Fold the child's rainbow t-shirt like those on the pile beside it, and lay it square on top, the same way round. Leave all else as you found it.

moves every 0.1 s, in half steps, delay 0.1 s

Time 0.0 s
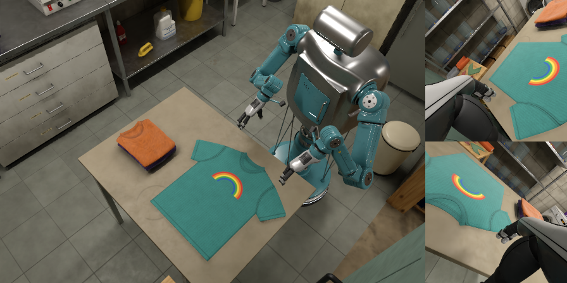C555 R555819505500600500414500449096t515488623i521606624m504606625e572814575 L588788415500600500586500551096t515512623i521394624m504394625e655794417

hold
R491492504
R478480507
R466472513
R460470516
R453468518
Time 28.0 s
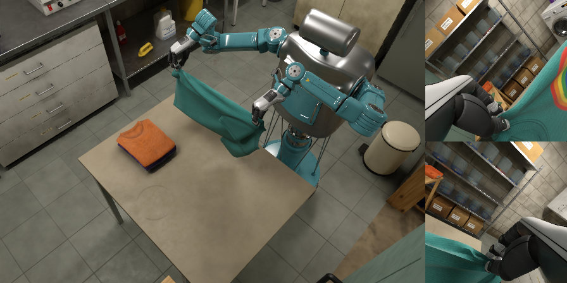C555 R470743515482597482413476456000t513536624i522550625m503549626e506760577 L547743445482597481578525558000t517466625i521451625m503454625e633711424

hold
hold
hold
hold
hold
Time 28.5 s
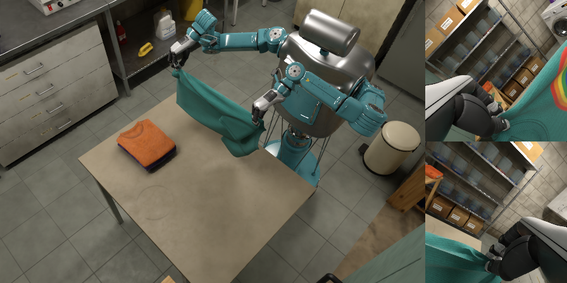C555 R470743515482597482413476456000t513536624i522550625m503549626e506760577 L547743445482597481578525558000t517466625i521451625m503454625e633711424

hold
hold
hold
hold
hold
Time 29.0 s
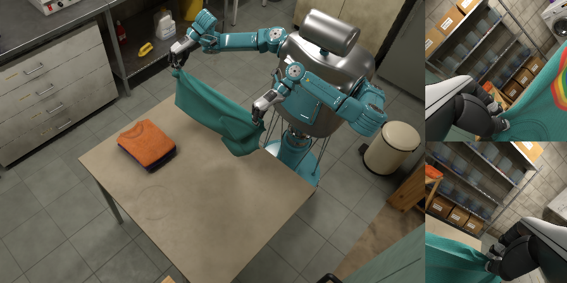C555 R470743515482597482413476456000t513536624i522550625m503549626e506760577 L547743445482597481578525558000t517466625i521451625m503454625e633711424

hold
hold
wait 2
R503498484498500500500e498494498 L504500482
R505498466496500501500e497488493 L506502464498500502500
R506498452e496490479 L507502450
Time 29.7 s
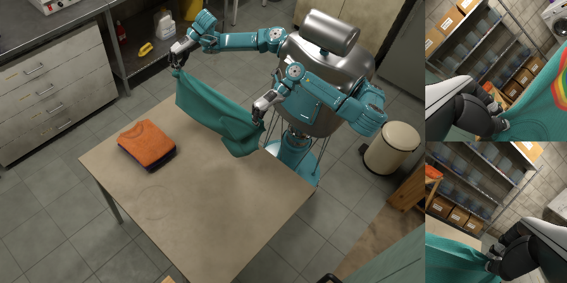C555 R470742513482597481413476457000t513536624i522550625m503549626e506759577 L547742443482597481578526558000t517466625i521451625m503454625e635712422

R506498446497500503500 L508500444497500503500
R506498442497502503500 L507500438495500503500
R505498438495502503500 L506500434495500503500
R504502433495500503500 L503500429495500503500
R505504431495500505500 L504500427495500503500
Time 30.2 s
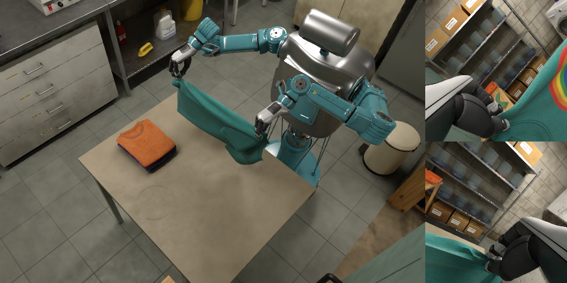C555 R472742498480596478413472458000t513536624i522550625m503549626e506758565 L549743427480595478577530557000t517466625i521451625m503454625e642717417

R503504431495500505500 L502500425495502503500
R501502429495502505500 L501500422497502505500e528516486
R498502426495502505500 L499502422497500505500
R496502425 L498504424495500505500
R493502427495500505500 L494506425495502505500
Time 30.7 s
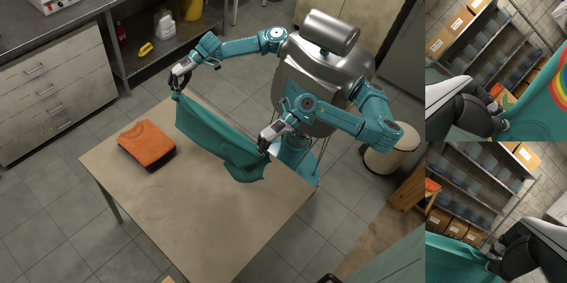C555 R472743479476594475414467460000t513536624i522550625m503549626e508757551 L548743407476594475576534555000t517466625i521451625m503454625e648722413

R493502429495500505500 L489504426495502505500
R489504430495500505500 L488504426495500505500
R484504431495502505500 L487504428495500505500
R481506435495502505500 L485506429495500503500e490508500
R483506437495500505500 L480506432495502503500
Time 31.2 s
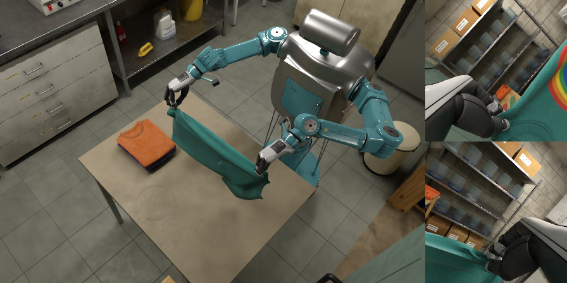C555 R468744460473592472415463462000t513536624i522550625m503549626e512755538 L545744387472592472575539553000t517466625i521451625m503454625e648726411

R480506440495500505500 L479504436495502505500
R479504444 L480504440
R479504446497502505500 L481504445497500503500
R478506450 L479506448495500505500
R479506455495500503500 L478508450
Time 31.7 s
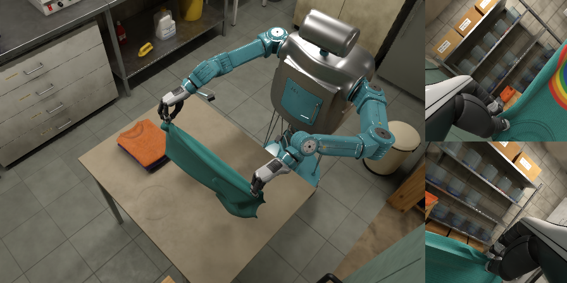C555 R463745444469590469416459464000t513536624i522550625m503549626e517750527 L539746371470590469575543551000t517466625i521451625m503454625e641729412

R480506459495500503500 L479506455497500503500
R481504465 L480504459497500503500
R484504472497502503500 L483504468
R489502485 L490502481498500502500
L497500493
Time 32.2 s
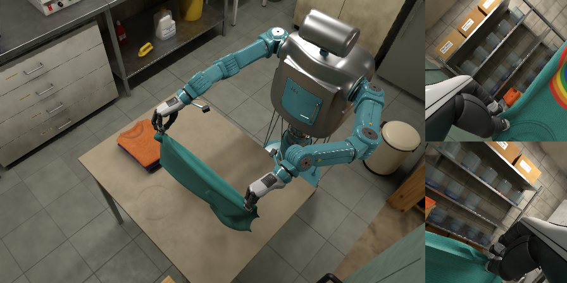C555 R459746435467589467417456465000t513536624i522550625m503549626e523745520 L534747360467589468574545550000t517466625i521451625m503454625e633732415

R498498502
hold
hold
hold
L500500500
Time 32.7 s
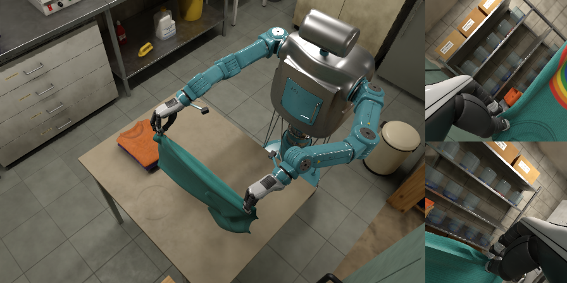C555 R458746434467588467417456466000t513536624i522550625m503549626e523745520 L534747360467588467573546550000t517466625i521451625m503454625e633732415

hold
hold
hold
hold
hold
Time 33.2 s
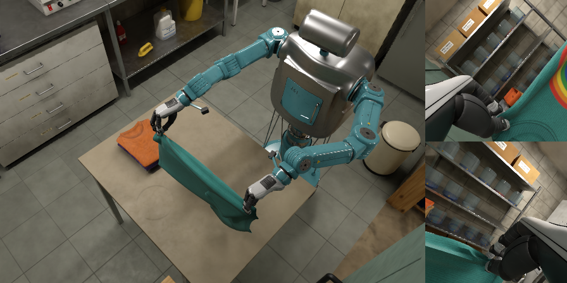C555 R458746435467588467417456466000t513536624i522550625m503549626e523745520 L534747360467588467573546550000t517466625i521451625m503454625e633732415

hold
hold
R503506503500498500500 L501502504498500500500
R507514508 L504506509
R508520510 L506512510e518500494
